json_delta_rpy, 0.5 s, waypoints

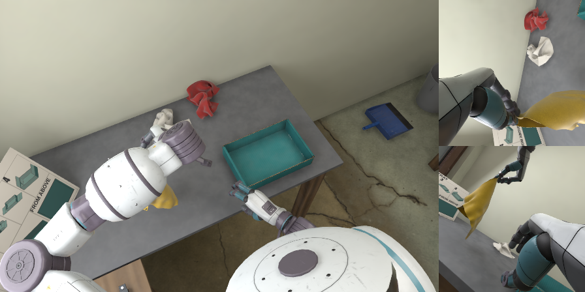R 513 -128 841, 68 22 -70, 68 16 71, 54, tips 21 21 153, 30 95 155, 6 95 155. L 690 97 1085, 15 66 -73, -91 38 15, 0, tips 19 -46 155, 32 -57 153, 6 -62 155. Base. Camera 112 144 2007, 46 -24 -85, -51 -86 -4

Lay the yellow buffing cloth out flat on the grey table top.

{"right": {"position": {"x": -8.9, "y": 4.1, "z": -4.2}, "rotation": {"roll": -0.8, "pitch": -1.5, "yaw": -2.2}, "grip": 0.46, "thumb": {"thumb_x": 0.0, "thumb_y": -1.0, "thumb_z": 0.0}, "index": {"index_x": -0.1, "index_y": -0.6, "index_z": 0.0}, "middle": {"middle_x": 0.0, "middle_y": -0.3, "middle_z": 0.0}}, "left": {"position": {"x": -11.9, "y": -3.2, "z": -0.5}, "rotation": {"roll": -0.2, "pitch": -0.3, "yaw": 16.4}, "thumb": {"thumb_x": 5.5, "thumb_y": -33.3, "thumb_z": -13.5}, "index": {"index_x": -2.6, "index_y": 13.4, "index_z": -6.4}, "middle": {"middle_x": 0.5, "middle_y": 9.6, "middle_z": -5.0}}, "base": {"forward": -0.1, "left": -0.1, "turn_left": 0.0}}
